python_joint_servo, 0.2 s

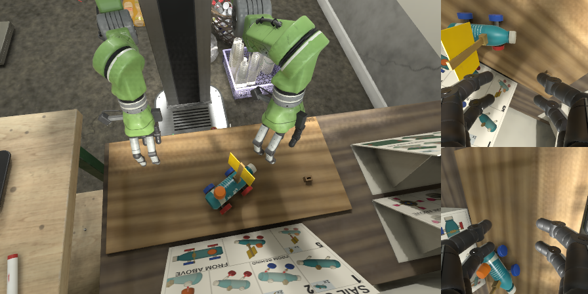R joints -10 -20 67 76 130 129 -35, 528 -130 162, 34 0 -94, -94 4 -34, 60, tips 18 -38 147, 18 38 146, -18 38 146, -18 -38 147. L joints -2 0 75 48 47 -136 -7, 602 195 237, 29 6 -95, -51 86 -11, 59, tips 18 38 146, 18 -37 146, -18 -37 146, -18 37 147. Torso joints 666. Base. Camera 798 -10 740, -39 12 -91, 18 98 5
right.servo_j([-0.183, -0.350, 1.168, 1.320, 2.272, 2.250, -0.612])
right.gripper.move(0.060)
right.move_thumb(0.018, -0.038, 0.147)
right.move_index(0.018, 0.038, 0.146)
right.move_middle(-0.018, 0.038, 0.146)
right.move_ring(-0.018, -0.038, 0.147)
left.servo_j([-0.038, 0.006, 1.317, 0.842, 0.825, -2.378, -0.119])
left.gripper.move(0.059)
left.move_thumb(0.018, 0.038, 0.146)
left.move_index(0.018, -0.037, 0.146)
left.move_middle(-0.018, -0.037, 0.146)
left.move_ring(-0.018, 0.037, 0.147)
torso.move(0.666)
base.move(0.000, 0.000, 0.000)

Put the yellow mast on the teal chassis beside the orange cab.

right.servo_j([-0.184, -0.350, 1.168, 1.320, 2.271, 2.249, -0.612])
right.move_thumb(0.018, -0.038, 0.146)
right.move_middle(-0.018, 0.038, 0.147)
left.servo_j([0.076, -0.058, 1.261, 0.939, 0.827, -2.273, -0.276])
left.move_thumb(0.018, 0.037, 0.146)
